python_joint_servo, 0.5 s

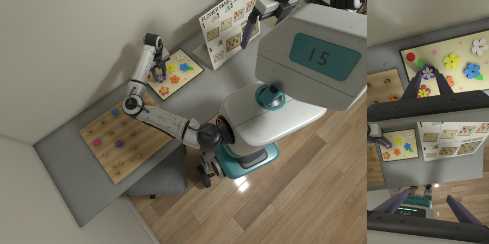R joints 140 25 -81 90 140 -115 81, 290 -93 373, 0 0 -100, 0 -100 0, 128. L joints 87 43 -80 84 -93 98 -129, 528 263 40, 0 0 -100, 19 -98 0, 44. Torso joints 383. Base. Camera -86 390 930, 33 -13 -94, -43 -90 -2
right.servo_j([2.442, 0.431, -1.410, 1.564, 2.441, -2.008, 1.408])
right.gripper.move(0.128)
left.servo_j([1.519, 0.757, -1.391, 1.469, -1.625, 1.712, -2.247])
left.gripper.move(0.044)
torso.move(0.383)
base.move(0.000, 0.000, 0.000)

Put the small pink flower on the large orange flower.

left.servo_j([1.542, 0.982, -1.345, 1.646, -1.576, 1.773, -2.171])
